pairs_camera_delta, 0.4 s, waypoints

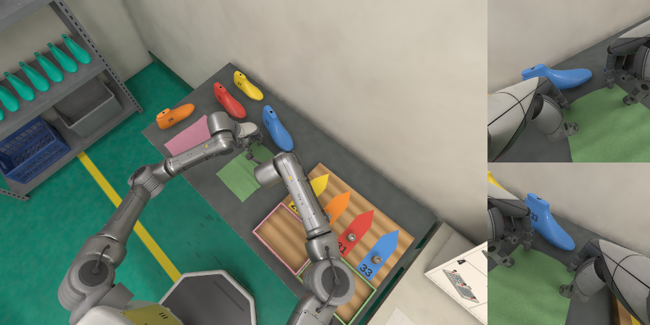R 120 16 1031, -13 28 95, 75 -60 28, 17, tips 15 30 135, 15 79 136, 6 47 80, -11 44 72. L 42 -64 1071, 17 59 79, -75 60 -28, 17, tips 15 -30 134, 15 -79 137, 7 -47 80, -11 -44 71. Base. Camera 978, -7 -40 -91

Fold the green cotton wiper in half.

R: position x=-19 y=+11 z=-15 rotation rx=+0.6 ry=+0.4 rz=-0.3 grip=-3 thumb thumb_x=+0 thumb_y=+0 thumb_z=+0 index index_x=+1 index_y=-7 index_z=+0 middle middle_x=+0 middle_y=+0 middle_z=+0 ring ring_x=+0 ring_y=+0 ring_z=-1 | L: position x=-18 y=+12 z=-15 rotation rx=+0.5 ry=+0.4 rz=-0.2 grip=-3 index index_x=+1 index_y=+6 index_z=-1 middle middle_x=+0 middle_y=+0 middle_z=+0 ring ring_x=+0 ring_y=+0 ring_z=+0 | base forward=+0 left=+0 turn_left=+0.0
